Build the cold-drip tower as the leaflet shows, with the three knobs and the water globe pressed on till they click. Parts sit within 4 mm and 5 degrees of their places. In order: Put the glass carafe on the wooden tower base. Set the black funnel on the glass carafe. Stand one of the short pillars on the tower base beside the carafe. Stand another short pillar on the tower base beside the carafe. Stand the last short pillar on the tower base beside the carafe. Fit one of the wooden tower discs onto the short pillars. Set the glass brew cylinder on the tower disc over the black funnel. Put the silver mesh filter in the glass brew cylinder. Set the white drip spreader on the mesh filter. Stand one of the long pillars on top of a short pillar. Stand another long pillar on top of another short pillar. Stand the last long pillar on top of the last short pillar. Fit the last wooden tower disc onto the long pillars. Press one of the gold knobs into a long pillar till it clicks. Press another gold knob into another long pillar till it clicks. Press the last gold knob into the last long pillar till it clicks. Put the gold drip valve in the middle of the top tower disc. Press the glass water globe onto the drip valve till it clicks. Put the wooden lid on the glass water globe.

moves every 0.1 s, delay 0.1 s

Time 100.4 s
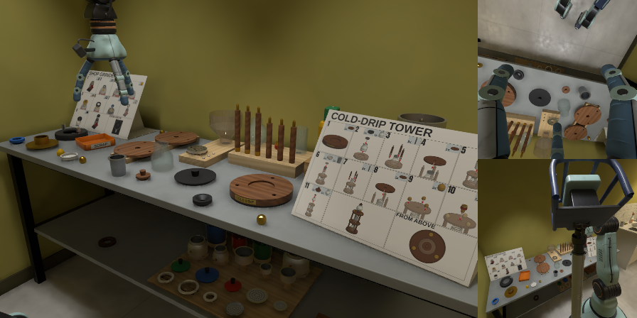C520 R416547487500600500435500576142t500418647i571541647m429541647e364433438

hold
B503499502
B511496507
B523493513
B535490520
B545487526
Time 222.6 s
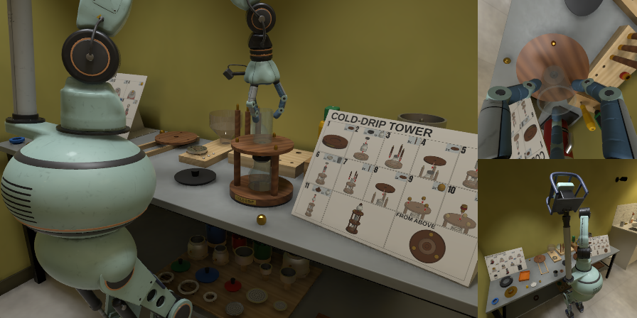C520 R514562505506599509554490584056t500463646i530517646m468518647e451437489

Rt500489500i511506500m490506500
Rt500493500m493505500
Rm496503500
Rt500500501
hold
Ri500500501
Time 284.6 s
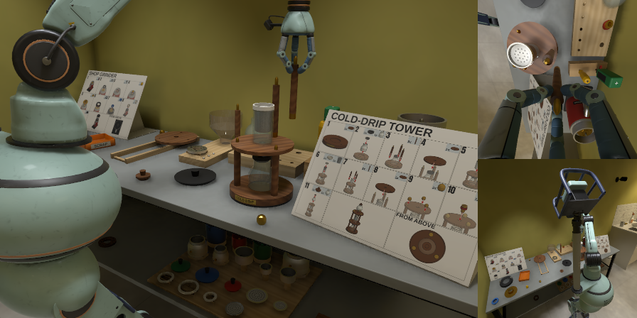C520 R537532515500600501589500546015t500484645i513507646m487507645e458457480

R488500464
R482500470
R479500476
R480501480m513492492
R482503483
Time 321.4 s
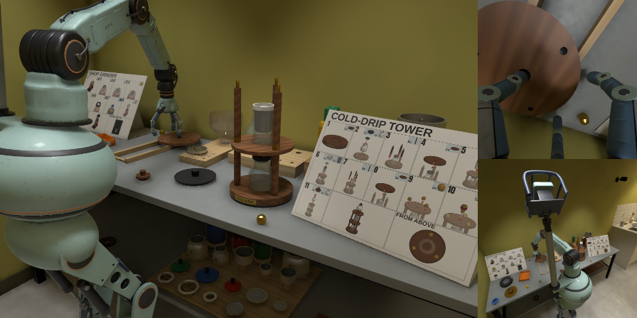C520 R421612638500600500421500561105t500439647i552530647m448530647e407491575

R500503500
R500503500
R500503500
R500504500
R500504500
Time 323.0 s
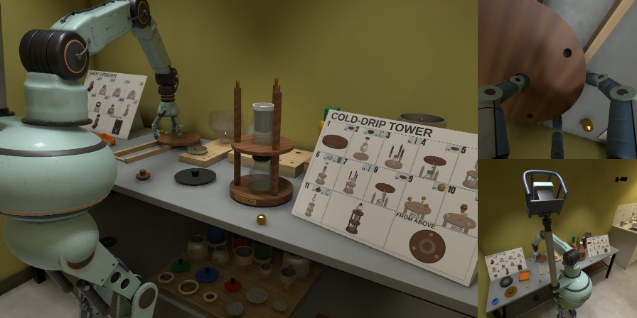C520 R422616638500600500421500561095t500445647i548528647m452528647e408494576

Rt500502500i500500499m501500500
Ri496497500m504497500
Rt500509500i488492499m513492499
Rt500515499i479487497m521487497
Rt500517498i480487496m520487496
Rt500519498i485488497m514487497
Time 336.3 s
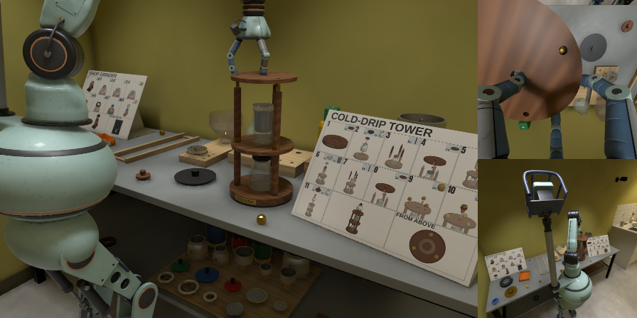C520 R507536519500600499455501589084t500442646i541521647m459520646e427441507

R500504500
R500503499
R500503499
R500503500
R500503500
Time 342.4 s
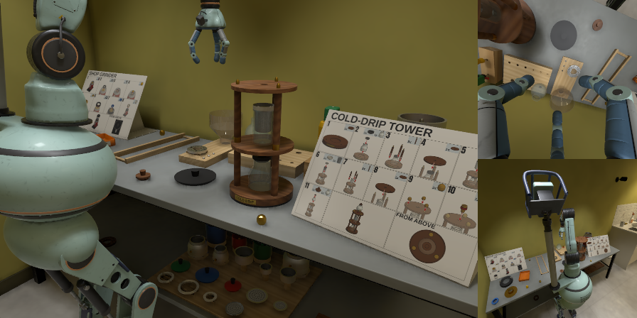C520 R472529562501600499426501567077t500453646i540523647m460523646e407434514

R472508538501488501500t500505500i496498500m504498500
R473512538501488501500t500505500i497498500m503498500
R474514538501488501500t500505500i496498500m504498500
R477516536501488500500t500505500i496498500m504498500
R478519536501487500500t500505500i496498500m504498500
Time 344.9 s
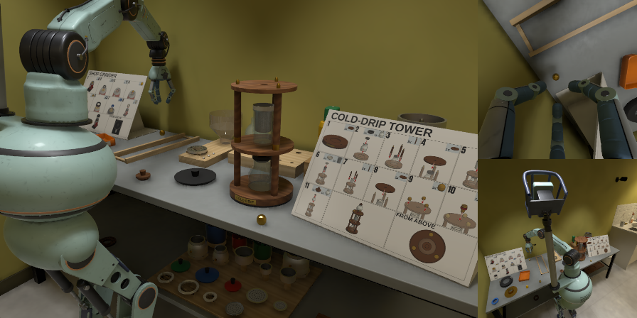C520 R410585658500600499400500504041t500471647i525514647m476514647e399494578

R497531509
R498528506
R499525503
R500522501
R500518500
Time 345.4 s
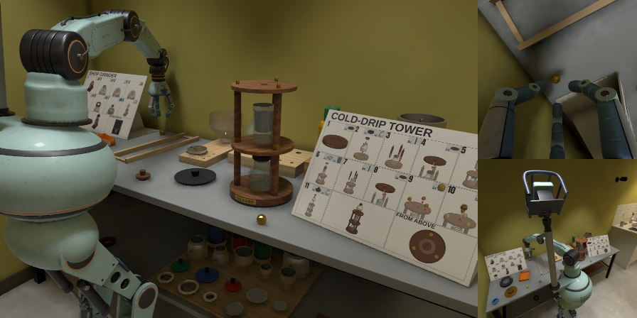C520 R408600661500600499400500504041t500471647i525514647m476514647e398505581

R499516500
R499512501
R500510500
R501507500
R501506500
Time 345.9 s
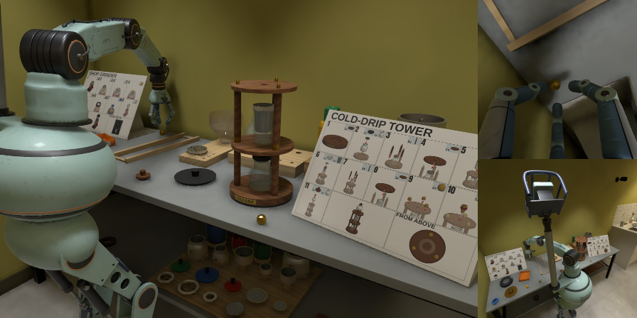C520 R408608662500600500400500504041t500471647i525514647m476514647e398511582

R500506500
R500506500
R500503501
hold
hold
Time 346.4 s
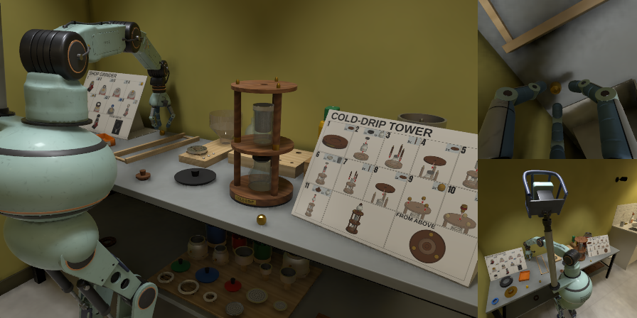C520 R408610662500600500400500504041t500471647i525514647m476514647e398514582

hold
R500501500
R499502502
R499504503501500500500
R499505502501500499500
R500505502501500499500
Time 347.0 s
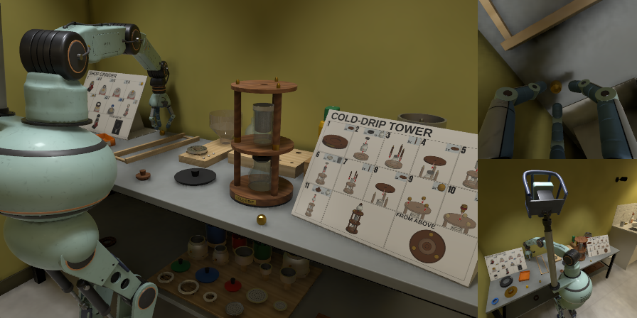C520 R408612663500600501400500504041t500471647i525514647m476514647e398515583

R500504503
R500505502501500499500
R500505501
R500505501501500500500
R500506501501500500500
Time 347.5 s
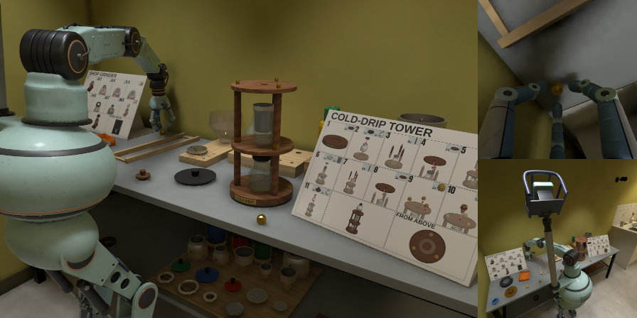C520 R408614664501600502400501504041t500471647i525514647m476514647e397517583

R500506501
R499505500
R500505500
R500504500
R501504500
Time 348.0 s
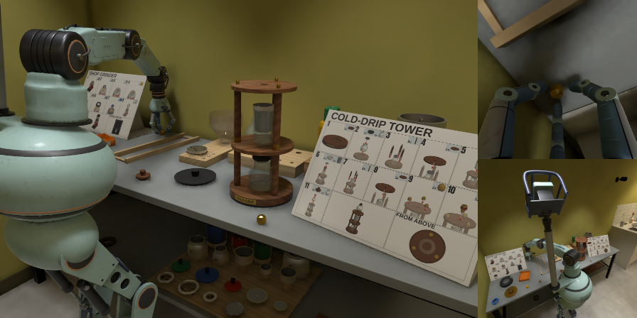C520 R408617664501600503400501504041t500471647i525514647m476514647e397520583

R501504500
R500504500
R500503501
hold
hold
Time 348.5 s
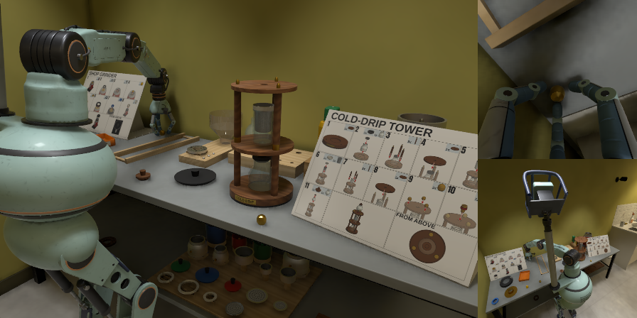C520 R408619664501600503400501504041t500471647i525514647m476514647e397522583

hold
R500500500t500501500i498499500m502499500
Rt500508497i490495496m510494496
R500501500t500502499i498499499m503498499
Rt500509497i488494496m512493495
Rt500503502i498499502m503499502
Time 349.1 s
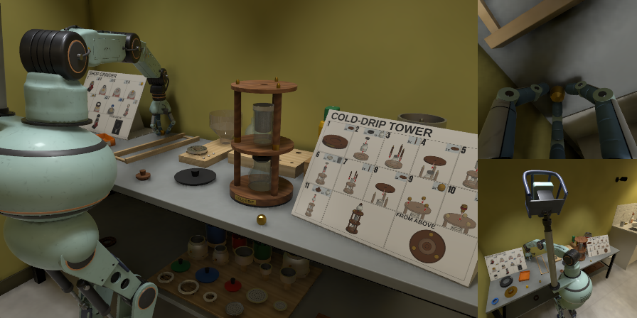C520 R408619664501600503400501504030t500476645i520512645m481511645e397522583

Rt500508502i494496502m506497502
Rt500497501i502501501m498501501
Rt500506496i490494494m509494494
Rt500514491i480488486m519488486
R501500500t500519490i477487484m523487484
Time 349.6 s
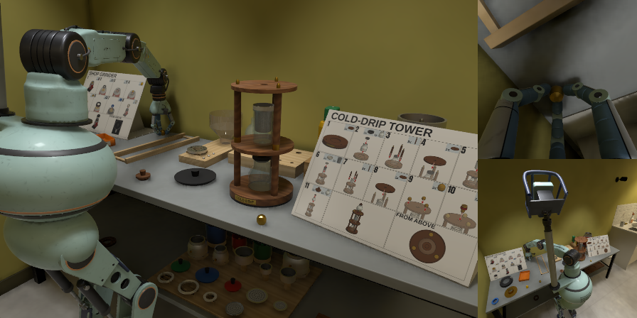C520 R408619664501600503400501504018t500481645i514508644m487507644e397522583

Ri479488486m521488486
hold
Ri481488487
hold
hold
hold
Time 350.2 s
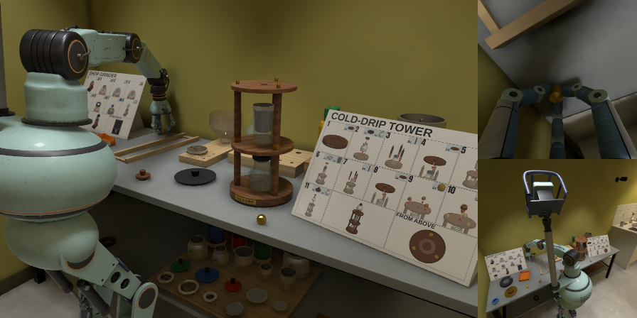C520 R408619664501600503400501504017t500481645i514508644m488507644e397522583

R500494500
R500488499
R500482498
R501478497
R503471495
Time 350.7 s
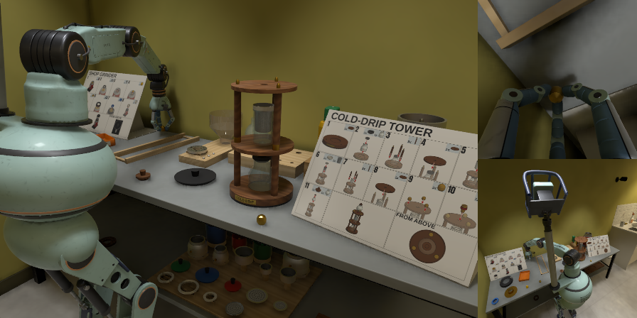C520 R408612663501600503400501504017t500481645i514508644m488507644e398514583

R504466492
R506463487
R508461483
R510459480500502500500t500518490i481487487m519488487
R510461478499504500500
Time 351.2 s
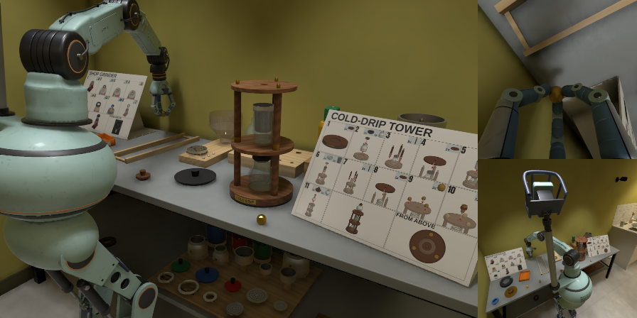C520 R412594657502600503400501505017t500481645i514508644m488507643e400495579

R510462478499506500500
R510464480499508500500
R511464480499509500500
R512465480499510500500
R515467478499511500500
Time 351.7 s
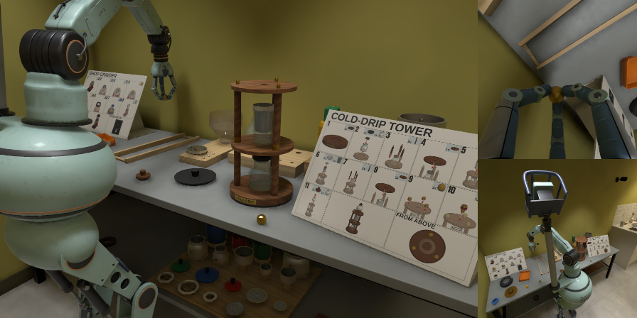C520 R418574646502600503402501518017t500481644i514508644m488507644e402474568

R519469474499511500500
R520473471499512500500
R521477468500513500500
R523481467500513500500
R525484468499513500500
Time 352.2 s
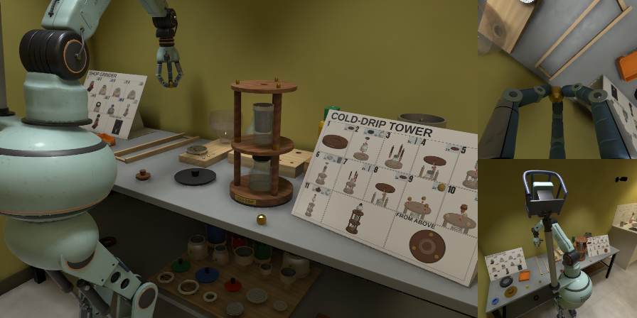C520 R428559630503600503408501540017t500481644i514508644m488508644e405458555

R526485468499514500500
R527486468499515500500i482486487m518487487
R526486468499516500500
R525486468499515500500
R525486468500515500500
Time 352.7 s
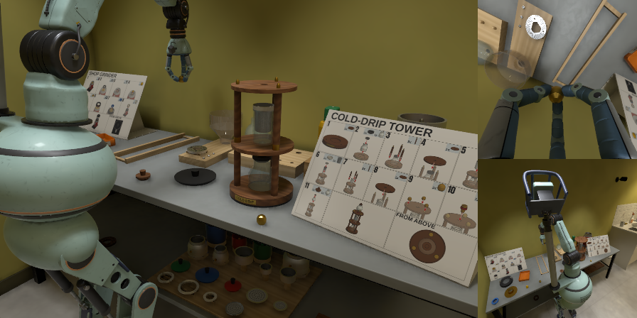C520 R444551611503600501425501566017t500481644i514508644m488507643e409447541

R525487468500516500500
R525487468499516500500
R525487468499516500500
R525486468499516500500
R525486468499516500500
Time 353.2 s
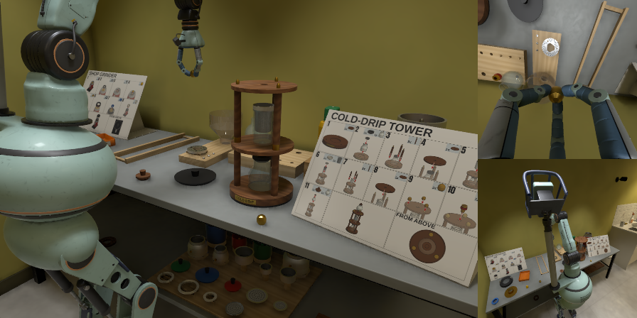C520 R458543593503600501448501586017t500481644i514508644m488507643e411441530

R526486468500516500500
R527486468500517499500
R526485467499517499500
R525484467499516500500m517486487
R524485468499515500500
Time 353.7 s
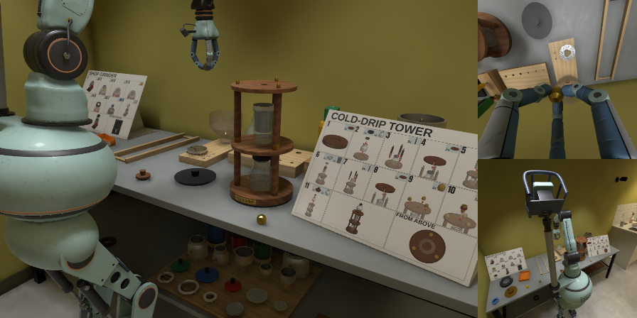C520 R471536577503600500474501597017t500481644i514508644m488507643e412438523

R524486467499516500500
R525485468500516500500
R525485469500515500500
R527487469499515500500
R528489471499514499500
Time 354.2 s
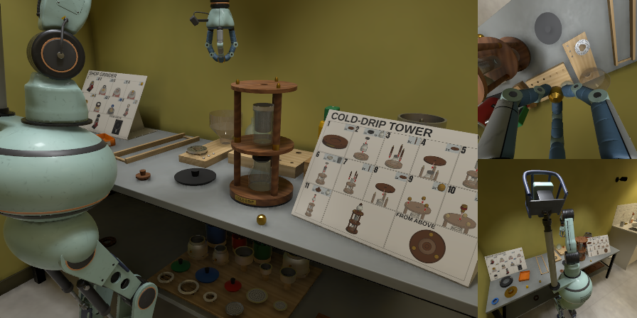C520 R484528560502600499503501600017t500481645i514508643m488507643e413437516

R529490469499514499500
R529492468499513500500
R530495467500513500500
R530498469500513500500
R529500470499512500500
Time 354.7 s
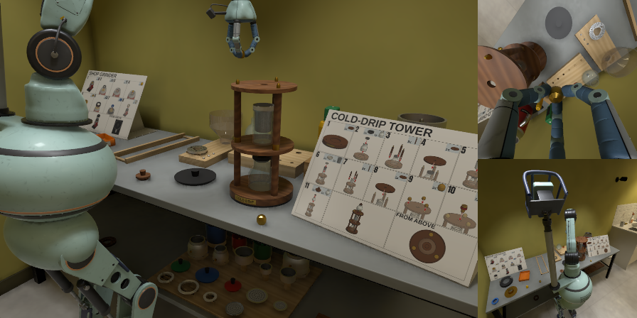C520 R501524543502600498529501596017t500481645i514508643m488507643e420439513

R528502474499510499500
R527502476500508499500
R524501478500507500500
R521502480500507500500
R518504482499506499500
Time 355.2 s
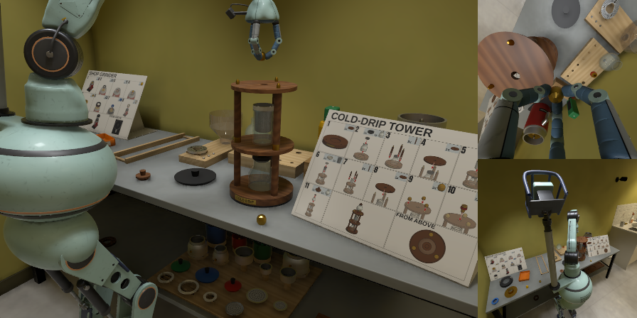C520 R516525528501600498546501589017t500481645i514508643m488507643e433444510

R516505485499504499500
R513506488500503499500
R510507491500503500500
R508507493500503500500
R506507495
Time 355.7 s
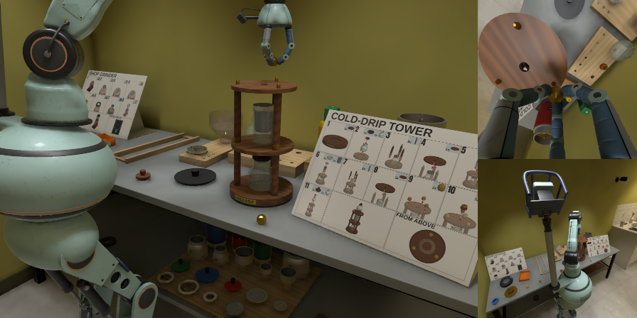C520 R523528522501600497551502586017t500481645i514508643m488507643e437447508

R504507497500501499500
R502506499
R501505499500501500500t500519489i483486488m516486488
R500505500
R500505500500501500500
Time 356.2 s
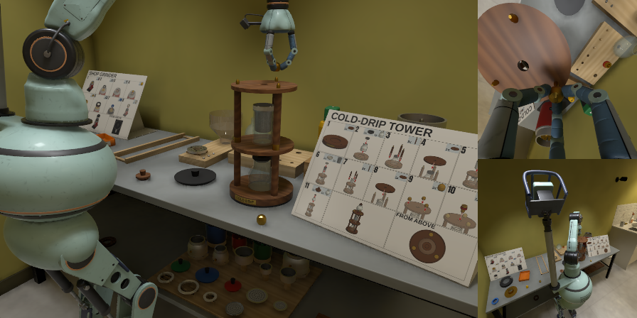C520 R524532521502600498553501585017t500481644i514507643m487507643e440449508

R499504500
hold
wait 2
R501500500
R502501500
R502502499
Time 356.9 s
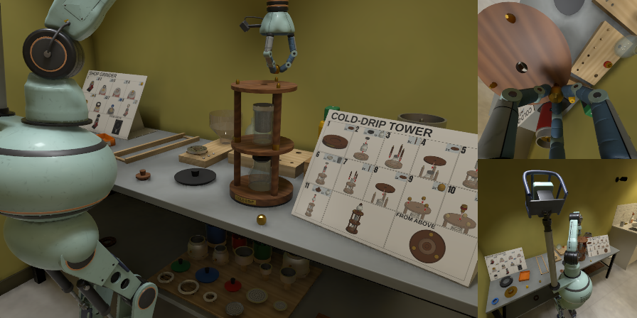C520 R524533521502600497554501584017t500481644i514507643m487507643e440449508

R501502499
R501503500
R500503500
R500503500
R499502500
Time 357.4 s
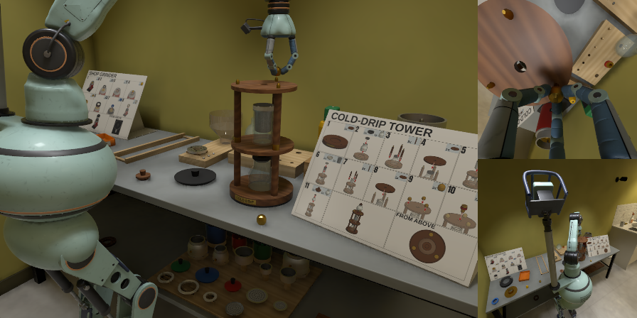C520 R525534521502600497554501584017t500481644i514507643m487507643e441450508

R499503500
R500503501
R500503501
R500503500
R500503500
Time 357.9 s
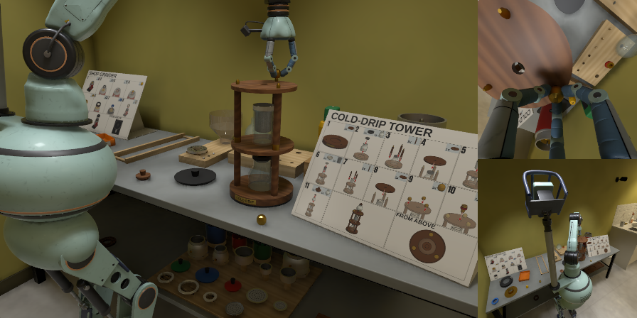C520 R525536521502600497554501584017t500481644i514507643m487507643e441450508

R500503500
R500504500
R500504500
hold
R499501500
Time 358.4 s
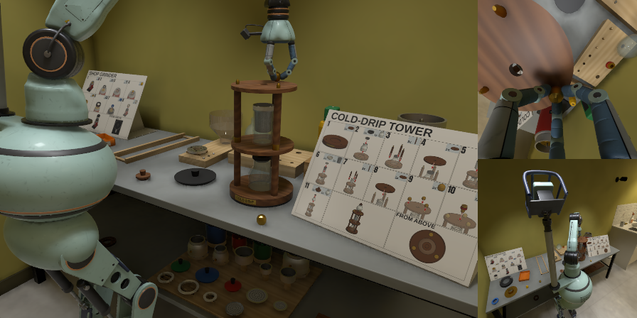C520 R525538521502600497554501584017t500481644i514507643m487507643e441450509

hold
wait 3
R501501500
hold
hold
R500502500
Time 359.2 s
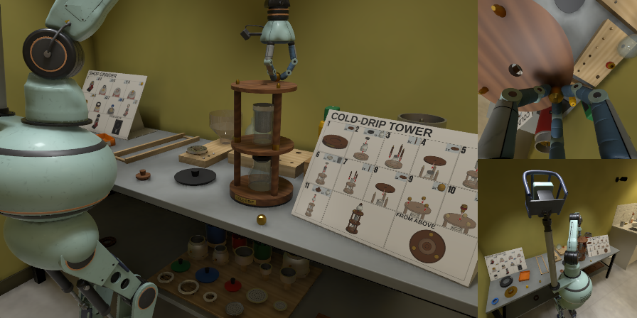C520 R525538521502600497554501584017t500481644i514507643m487507643e441450509

hold
R500503500
hold
R500503499t500520489i484486489
R501504499
R500505500
hold
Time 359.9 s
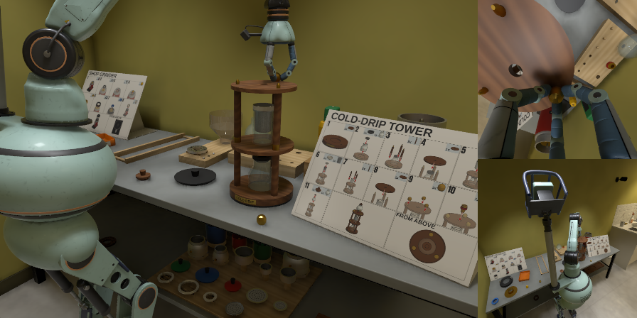C520 R525538521502600497554501584017t500481644i514507643m487507643e442450508

R500506500
hold
R500507500
R500508500
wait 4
R500506500
R501505501
R501503501
R501502500
